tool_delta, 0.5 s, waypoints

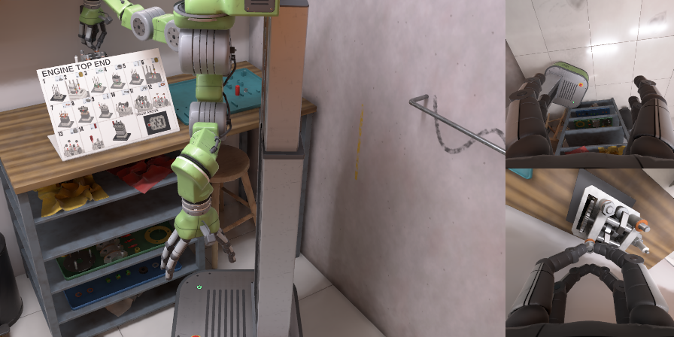R -581 751 2000, -14 99 7, -49 0 -87, 6, tips 18 -10 145, 18 12 145, -18 4 145, -18 -5 145. L -102 857 942, 0 100 0, -92 0 -40, 126, tips 18 74 147, 18 -74 147, -18 -74 147, -18 74 147. Base. Camera 1782, 1 54 84, 100 -2 0

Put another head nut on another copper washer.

R511484497521498627494t501527484i500463476m500463472r500536473 L500499500500500500500 B500500500
